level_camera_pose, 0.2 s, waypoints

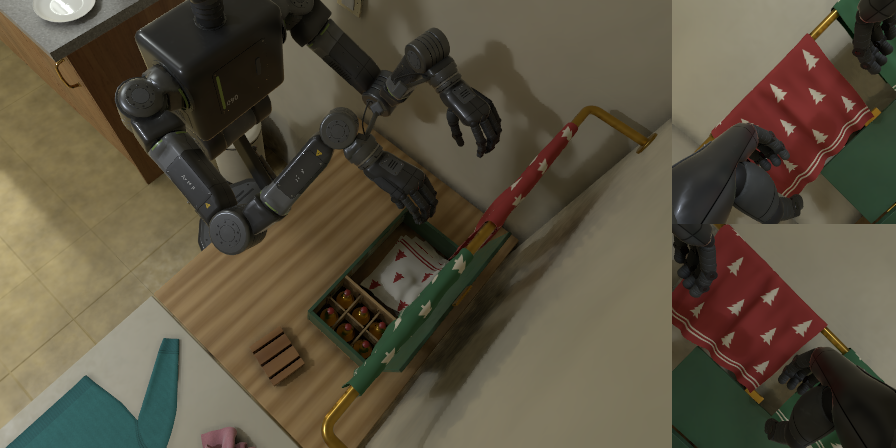R 212 802 410, 37 87 -33, 76 -49 -43, 46, tips 15 16 125, 21 77 125, 4 77 125, -13 78 122, -27 80 109. L 349 800 562, 37 87 -33, -51 49 70, 46, tips 15 -17 124, 21 -77 125, 4 -77 126, -13 -78 122, -28 -80 109. Base. Camera 2052, 6 91 41, 100 -7 0
R553700353537587467576451457046t500500500i500500500m500500500r500500500l500500500 L587700390537587467449549570046t500500500i500500500m500500500r500500500l500500500 B500500500

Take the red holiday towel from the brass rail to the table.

Rm500499500r500499500 L587700390537587467449549570045r500501500l500501500
